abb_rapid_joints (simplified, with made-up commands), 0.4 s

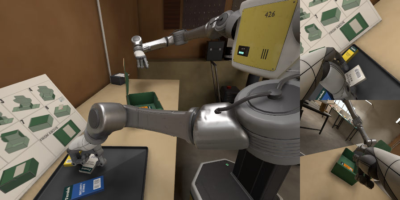R joints 29 77 -37 77 -46 81 84, 525 -415 1022, -1 24 -97, 0 97 24, 0, tips 30 105 101, 29 155 105, 5 37 83, -10 34 77. L joints 58 34 -69 72 47 -45 37, 795 135 861, 0 0 -100, -93 37 0, 29, tips 15 -19 122, 16 -82 123, 6 -47 80, -11 -44 71. Torso joints 785. Camera 636 527 1263, -14 -89 -43, -98 17 -4
T_ROB_R: MoveAbsJ [29.5,77.1,-37.0,77.4,-45.7,81.2,84.0], v10, fine, tool0;
T_ROB_R: g_MoveTo 0.0;
T_ROB_R: Set_thumb [30.4,104.5,101.2];
T_ROB_R: Set_index [28.8,154.6,104.9];
T_ROB_R: Set_middle [5.2,36.8,82.6];
T_ROB_R: Set_ring [-10.2,34.0,76.8];
T_ROB_L: MoveAbsJ [58.3,34.4,-69.1,72.3,47.4,-45.1,37.4], v10, fine, tool0;
T_ROB_L: g_MoveTo 28.9;
T_ROB_L: Set_thumb [14.6,-19.5,122.1];
T_ROB_L: Set_index [16.4,-82.4,123.3];
T_ROB_L: Set_middle [6.3,-46.7,80.5];
T_ROB_L: Set_ring [-10.9,-43.7,71.4];
Set_torso [785.1];

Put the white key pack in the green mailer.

T_ROB_R: g_MoveTo 0.2;
T_ROB_R: Set_thumb [30.1,104.6,101.3];
T_ROB_R: Set_index [28.8,154.4,105.0];
T_ROB_R: Set_middle [5.2,36.5,83.3];
T_ROB_R: Set_ring [-10.4,33.6,77.3];
T_ROB_L: MoveAbsJ [58.0,34.2,-69.2,71.8,47.2,-44.7,37.3], v10, fine, tool0;
T_ROB_L: g_MoveTo 28.8;
T_ROB_L: Set_thumb [14.5,-19.4,122.0];
T_ROB_L: Set_index [16.4,-82.1,124.1];
T_ROB_L: Set_middle [6.3,-46.8,79.8];
T_ROB_L: Set_ring [-10.9,-43.7,71.5];
